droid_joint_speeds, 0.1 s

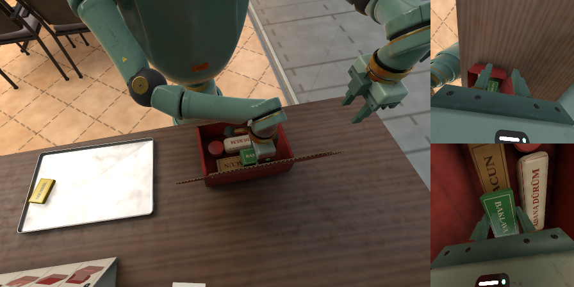R joints 65 -9 -75 57 88 -108 14, 478 79 854, 0 0 -100, -99 14 0, 55. L joints 77 42 -58 88 131 -142 -3, 521 285 1041, -4 1 -100, 99 -14 -4, 43. Torso joints 356. Base. Camera 750 -112 1482, -49 11 -86, 31 95 -5

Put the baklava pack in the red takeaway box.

[-0.02, -0.01, -0.01, -0.02, -0.03, 0.03, -0.02, 0.53, 0.00, 0.00, 0.00, 0.00, 0.00, 0.00, 0.00, 0.61, 0.000, 0.000, 0.000, 0.00]
